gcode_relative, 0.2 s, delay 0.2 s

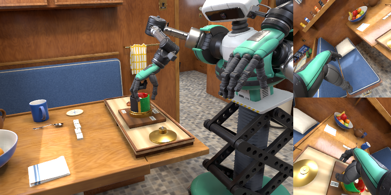R 508 -34 162, 4 4 -100, 99 -16 3, 46, tips 15 16 124, 24 77 125, 6 77 125, -10 41 66, -21 39 59. L 410 400 301, 0 0 -100, -100 0 0, 96, tips 15 12 123, 21 -106 124, 4 -106 125, -13 -107 122, -28 -104 102. Base. Camera 807 832 471, -31 -89 -32, -94 35 -5

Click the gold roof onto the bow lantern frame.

T1 G91 G1 X-7.5 Y33.6 Z-19.9 A-0.2 B0.6 C0.5 S46.6
